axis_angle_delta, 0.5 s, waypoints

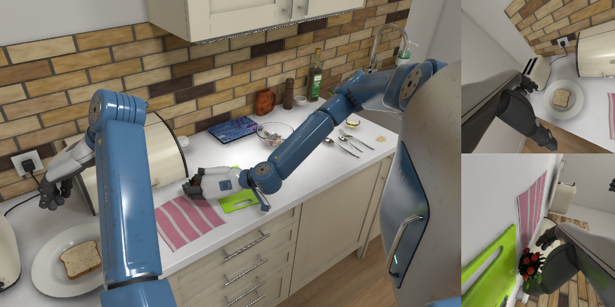R 652 -472 965, 57 -70 -44, 78 63 1, 104, tips 21 4 177, 33 129 178, 9 128 178, -14 57 94, -31 56 85. L 801 -74 1230, 0 0 -100, -100 0 0, 136, tips 21 15 175, 30 -148 177, 6 -149 178, -18 -150 173, -40 -147 146. Camera 370 439 1765, 16 -80 -58, -98 -19 -2

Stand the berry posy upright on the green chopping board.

right position: 1.3 -1.8 -1.6; rotation: -0.93 -0.36 0.05 0.7; gripper: 10.4; thumb: 0.0 0.0 0.0; index: 0.0 -0.1 0.0; ring: 0.0 0.0 0.0; little: 0.0 0.0 0.0
left position: 0.0 0.0 0.0
